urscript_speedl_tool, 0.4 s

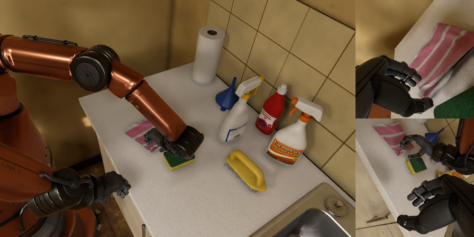R -117 627 307, 0 100 0, 65 0 76, 27, tips 13 19 105, 18 59 105, 3 59 105, -11 59 102. L -10 725 547, -12 98 13, 65 18 -74, 32, tips 13 -17 105, 18 -62 106, 3 -62 105, -10 -61 102. Camera 768, 6 73 68, 100 -8 0

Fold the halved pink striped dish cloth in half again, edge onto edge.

speedl(in_tool([0.000, 0.000, 0.000, 0.00, 0.00, 0.00]), a=5) # right
rq_move(169) # right
set_thumb([0.000, 0.000, 0.000]) # right
set_index([0.000, 0.000, 0.000]) # right
set_middle([0.000, 0.000, 0.000]) # right
set_ring([0.000, 0.000, 0.000]) # right
speedl(in_tool([0.038, -0.060, -0.046, 0.01, 0.16, 0.75]), a=5) # left
rq_move(143) # left
set_thumb([0.000, 0.000, 0.000]) # left
set_index([0.000, 0.000, 0.000]) # left
set_middle([0.000, 0.000, 0.000]) # left
set_ring([0.000, 0.000, 0.000]) # left
